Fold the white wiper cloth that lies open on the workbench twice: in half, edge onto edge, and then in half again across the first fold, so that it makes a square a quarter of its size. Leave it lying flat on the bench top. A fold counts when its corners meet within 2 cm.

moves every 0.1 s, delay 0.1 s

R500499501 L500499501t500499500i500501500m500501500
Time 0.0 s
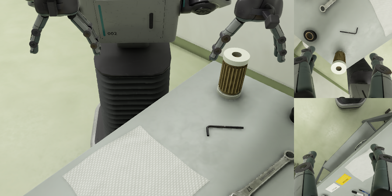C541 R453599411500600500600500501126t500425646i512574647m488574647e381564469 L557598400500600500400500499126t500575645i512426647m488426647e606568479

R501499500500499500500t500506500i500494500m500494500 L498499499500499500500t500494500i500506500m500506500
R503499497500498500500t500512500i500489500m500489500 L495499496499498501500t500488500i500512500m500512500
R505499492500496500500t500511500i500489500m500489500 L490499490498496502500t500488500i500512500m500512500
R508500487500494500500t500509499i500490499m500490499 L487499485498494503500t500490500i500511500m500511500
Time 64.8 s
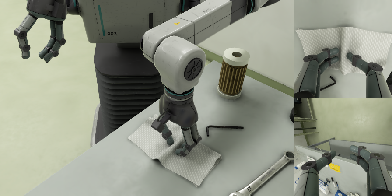C541 R435602410465587465561550562032t500475646i512524647m488524646e374563476 L517643374502600498426502568016t500516643i512483645m488483645e576577452

Lt500497500i500503500m500503500
L501499501i500503500m500503500
Lt500498500m500503500
L501500501t500498500i500503500m500503500
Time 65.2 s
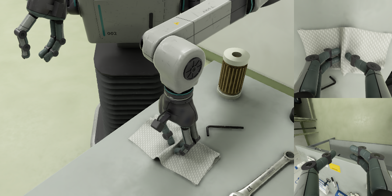C541 R435602410465587465561550562032t500475646i512524647m488524646e374563476 L517643374502600498426502568010t500513643i512486645m488486645e576577452

L500499501t500498500
Lt500498500i500502500m500502500
Lt500497500i500502500m500502500
Li500502500m500502500
Li500502500m500502500
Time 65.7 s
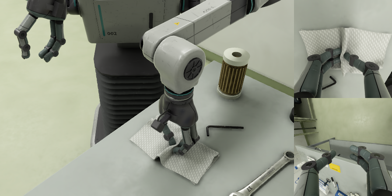C541 R435602410465587465561550562032t500475646i512524647m488524646e374563476 L517643374502600498426502568003t500510643i512489644m488490645e576577452

Lt500498500i500503500m500503500
hold
Lt500497499
Li500503499m500503499
Lt500497499
L501498501
L500497502
L500495501t500497499
L500493501
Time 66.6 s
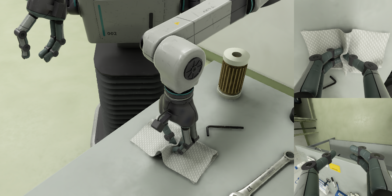C541 R435602410465587465561550562032t500475646i512524647m488524646e374563476 L517643374502600498426502568000t500508643i512491645m488492645e576577452

L501490501
L501489502t500497499
L501491502
Lm500503499
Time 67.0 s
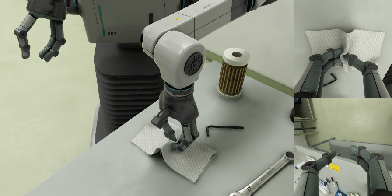C541 R435602410465587465561550562032t500475646i512524647m488524646e374563476 L517640374502600498426502568000t500508643i512491645m488492645e576576452

hold
hold
hold
L501495501499500499500
L502488500498500498500
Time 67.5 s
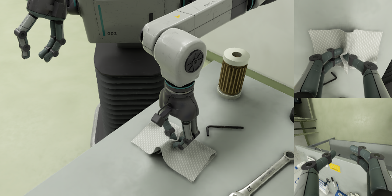C541 R435602410465587465561550562032t500475646i512524647m488524646e374563476 L517639374502600498426502568000t500508643i512491645m488492645e576576453

L505476496494500494500
L510467492491500490500e487485505
L515464488490500488500e486485505
L520466484489500488500e487487504
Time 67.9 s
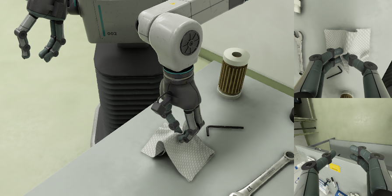C541 R435602410465587465561550562032t500475646i512524647m488524646e374563476 L520629371512599489427516567000t500508643i512491645m488492645e574572455

L523472481489500488500t500497499
L524476480490500489500
L520482484492500491500
L514487489494500494500
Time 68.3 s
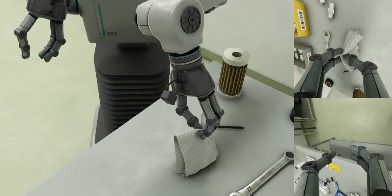C541 R435602410465587465561550562032t500475646i512524647m488524646e374563476 L530618363527593475431536563000t500508643i512491645m488492645e571567457

L508492495496500496500t500497499
hold
hold
Li500503500
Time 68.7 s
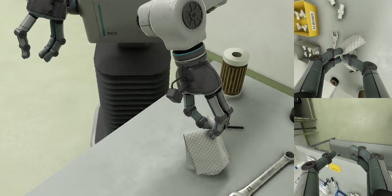C541 R435602410465587465561550562032t500475646i512524647m488524646e374563476 L532616360531591471433542561000t500508643i512491645m488492645e570566457

hold
Li500504499
Lt500496499m500503500
hold
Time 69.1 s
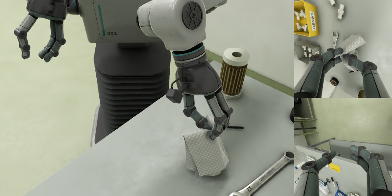C541 R435602410465587465561550562032t500475646i512524647m488524646e374563476 L532616360531591471433542561000t500508643i512492646m488492645e570566457

hold
Lt500495498i500505498m500504498
hold
hold
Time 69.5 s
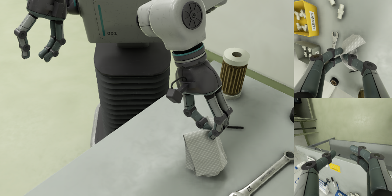C541 R435602410465587465561550562032t500475646i512524647m488524646e374563476 L532616360531591471433542561000t500508644i512492645m488493645e570566457

Lm500504499
hold
hold
hold
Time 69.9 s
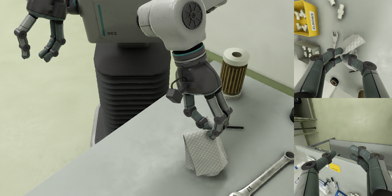C541 R435602410465587465561550562032t500475646i512524647m488524646e374563476 L532616360531591471433542561000t500508644i512492645m488493645e570566457

hold
hold
hold
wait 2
L497501505
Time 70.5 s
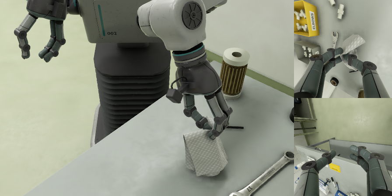C541 R435602410465587465561550562032t500475646i512524647m488524646e374563476 L532616360531591471433542561000t500508644i512492645m488493646e570566457

L493503508
L487506513
L483509517499500499500
L478513522e499504497
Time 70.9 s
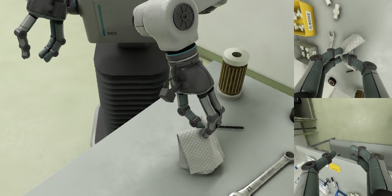C541 R435602410465587465561550562032t500475646i512524647m488524646e374563476 L529618364531590471433543561000t500508644i512492645m488493646e570565458

L475515524499500498500e499507495
L474517525e495505495
L474517525499500499500
L475518525498500499500
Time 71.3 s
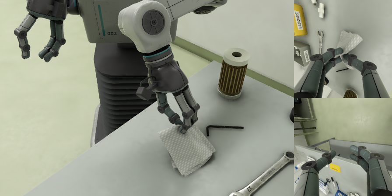C541 R435602410465587465561550562032t500475646i512524647m488524646e374563476 L518625373533589470434545561000t500508644i512492645m488493646e570566457

L474518525498500499500
L475519524499500499500
L476520523499500499500
L479519521499500499500e484502495
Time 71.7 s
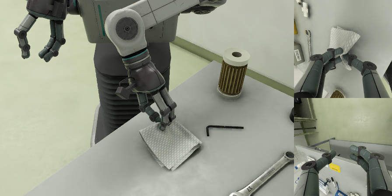C541 R435602410465587465561550562032t500475646i512524647m488524646e374563476 L509632382535588467435548559000t500508644i512492645m488493646e567565457

L482517518499500499500e484501496
L488512513
L492509509
L497504505500500500500
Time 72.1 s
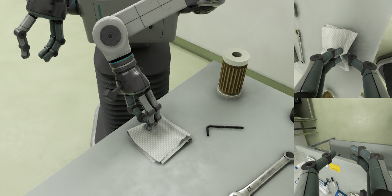C541 R435602410465587465561550562032t500475646i512524647m488524646e374563476 L501640389536587466436550559000t500508644i512492645m488493646e562565456

hold
hold
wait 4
L502498501
hold
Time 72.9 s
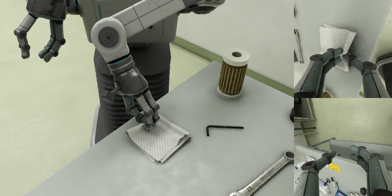C541 R435602410465587465561550562032t500475646i512524647m488524646e374563476 L500641390536587466436550559000t500508644i512492645m488493646e561565456

L501498501
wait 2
L500499501500501500500
L499499501500503500500
L498500501500504500500
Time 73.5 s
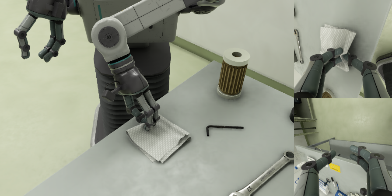C541 R435602410465587465561550562032t500475646i512524647m488524646e374563476 L500641390536587466436550559000t500508644i512492645m488493646e561565456

L498500501499505500500
L498500501499506500500
L498499502500506500500
L499499501500504500500
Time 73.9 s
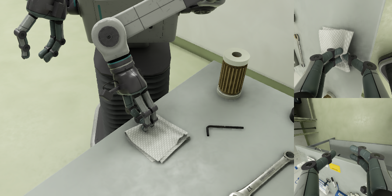C541 R435602410465587465561550562032t500475646i512524647m488524646e374563476 L499642390534587463441550563000t500508644i512492645m488493646e562566456

L499499501500503500500
hold
hold
L501499501
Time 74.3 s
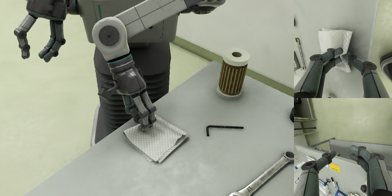C541 R435602410465587465561550562032t500475646i512524647m488524646e374563476 L498642390532587462444550566000t500508644i512492645m488493646e563566456

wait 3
L501497501t500497499i500503499m500502499
L501495502t500505500i500496500m500495500
L500493502t500513501i500488501m500487501
L499492503t500516501i500486501m500485501
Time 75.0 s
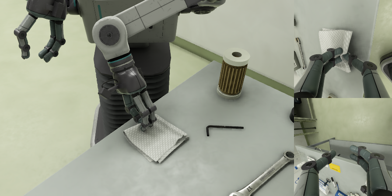C541 R435602410465587465561550562032t500475646i512524647m488524646e374563476 L499641390532587462444550566000t500508644i512491645m488492646e563566456

L498490504502500502500t500512501m500488501
L498488504504499504500t500506501
L498484504507499506500
L497480503509499508500e505502500
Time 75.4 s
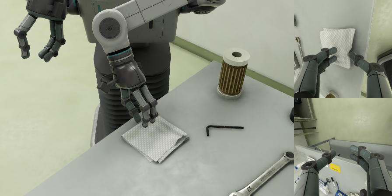C541 R435602410465587465561550562032t500475646i512524647m488524646e374563476 L497638391530588464442547567028t500523645i512478646m488478647e564565456

L497476502510499509500
L498474500510499510500
L498476498510499509500
L499477497510498509500
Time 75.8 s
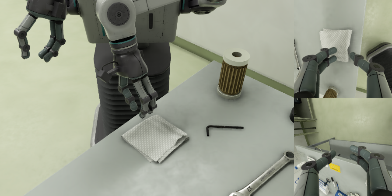C541 R435602410465587465561550562032t500475646i512524647m488524646e374563476 L496628392518596479436528572030t500524646i512477647m488477647e567566457

L499481497508499507500
L501487498506499505500
L501492499
hold
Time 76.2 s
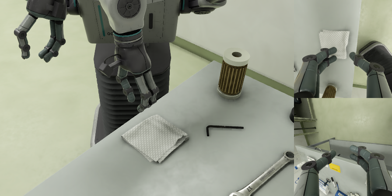C541 R435602410465587465561550562032t500475646i512524647m488524646e374563476 L495622390509599490433514573030t500524646i512477647m488477647e567568455

hold
L500499502
hold
hold
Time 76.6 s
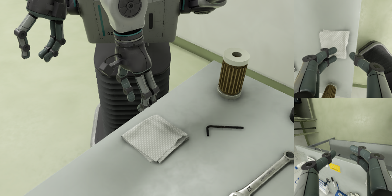C541 R435602410465587465561550562032t500475646i512524647m488524646e374563476 L495622390509599490433514573030t500524646i512477647m488477647e567568455

L503500496500497501500t500495500i500505500m500505500
L505501489500493501500e493503496
L509505480501488502500t500494500i500505500m500505500e490507493
L511507473501484502500t500498500i500502500m500502500e486511490
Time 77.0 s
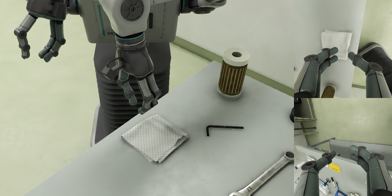C541 R435602410465587465561550562032t500475646i512524647m488524646e374563476 L496622387509599491428513568022t500520646i512481647m488481647e566568455

L513511470501481502500t500496499i500503499m500503499e485516487
L514512468500479502500t500498500i500502500m500502500e483515488
L513515470501479502500t500497499m500502499
L513518472501480502500t500495498i500503499m500504499
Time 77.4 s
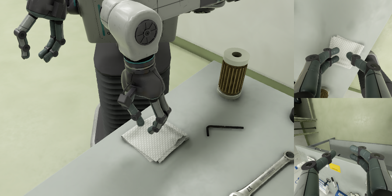C541 R435602410465587465561550562032t500475646i512524647m488524646e374563476 L500626376508600494414510550016t500517645i512484646m488483646e561572451

L510521477500483502500t500499500i500501500m500501500
L508524482500486501500t500497499i500502499m500502499
L506522490500492500500t500502501i500500501m500499501
L503515497t500502501
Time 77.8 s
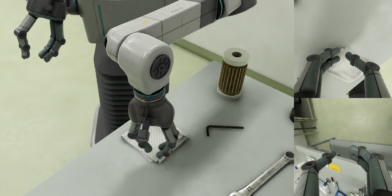C541 R435602410465587465561550562032t500475646i512524647m488524646e374563476 L504637364507600499403507525011t500514644i512486646m488486646e556580447

L502507500m500499501
L501501501
hold
hold
L501502502
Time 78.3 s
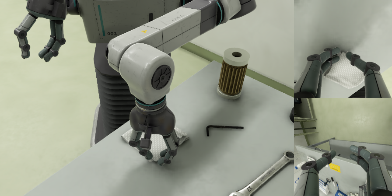C541 R435602410465587465561550562032t500475646i512524647m488524646e374563476 L505640364507600498403507524014t500516645i512485647m488485647e556582446

L501505503
L501506502
L501504502
L501503502
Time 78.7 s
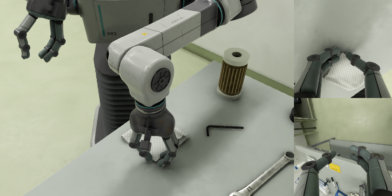C541 R435602410465587465561550562032t500475646i512524647m488524646e374563476 L505642364507600498403507524014t500516645i512485647m488485647e556583445

hold
L501502501
Lt500502501
hold
hold
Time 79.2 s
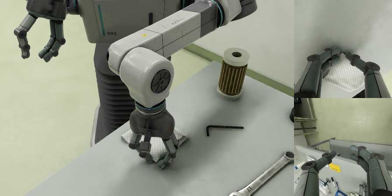C541 R435602410465587465561550562032t500475646i512524647m488524646e374563476 L505643364507600498403507524013t500515645i512485647m488485647e556583445

L501502502t500497501i500504500m500505500
L500502502t500498499i500503499m500502499
L499502502t500495498i500506498m500505498
L499502502t500493497i500507497m500507497e492501499
L499501502e492501499
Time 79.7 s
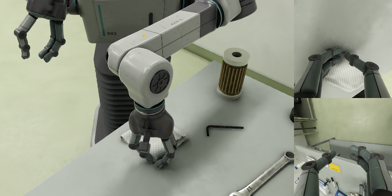C541 R435602410465587465561550562032t500475646i512524647m488524646e374563476 L504643364507600498403507524004t500511643i512490646m488489645e556583445

Li500504499
Lm500502500
Lt500499500
Li500501500
Lt500499500
hold
L500497502t500504501i500496501m500496501
L500495502t500513503i500487502m500488503
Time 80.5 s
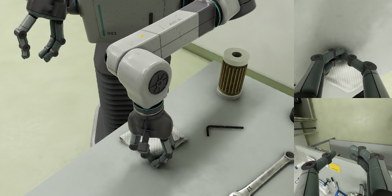C541 R435602410465587465561550562032t500475646i512524647m488524646e374563476 L504644364507600498403507524000t500506642i512494644m488494644e555582445

L501493501t500519503i500482502m500482502
L501493501t500517503i500484502m500485502
L501494501t500510501i500490501
L501495502
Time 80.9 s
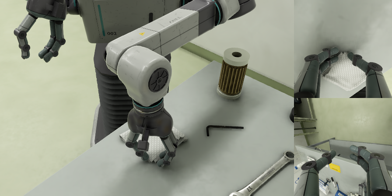C541 R435602410465587465561550562032t500475646i512524647m488524646e374563476 L504642364507600498403507524026t500522645i512479646m488479646e555582446

L501494502
L501493502
L501491501
L501490501
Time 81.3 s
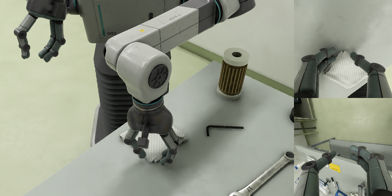C541 R435602410465587465561550562032t500475646i512524647m488524646e374563476 L504640364507600498403507524034t500526646i512475647m488476647e555581446

hold
L501497502
hold
hold
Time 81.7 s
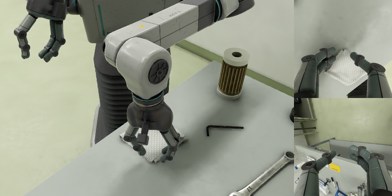C541 R435602410465587465561550562032t500475646i512524647m488524646e374563476 L504638364507600498403507524034t500526646i512475647m488475647e554581446

L501491502500500501500t500502500i500498500m500497500
L502483503t500508500i500492500m500492500
L503472505500500502500t500513500i500487500m500487500
L504465508500500502500
L506461512501500502500e500488507
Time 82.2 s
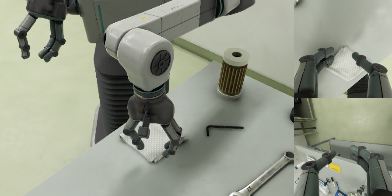C541 R435602410465587465561550562032t500475646i512524647m488524646e374563476 L504632365505600498403506524047t500533646i512469647m488469647e555579447

L507462515501500503500e503486507
L508464519e509486509
L509468521501500502500e512488509
L508475518501500502500
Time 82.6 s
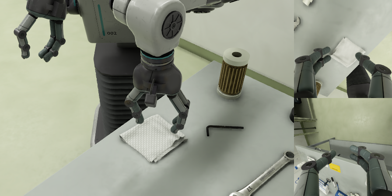C541 R435602410465587465561550562032t500475646i512524647m488524646e374563476 L506617370502600499403502524060t500539646i512462647m488462647e559572451

L507481513
L504491508
hold
hold
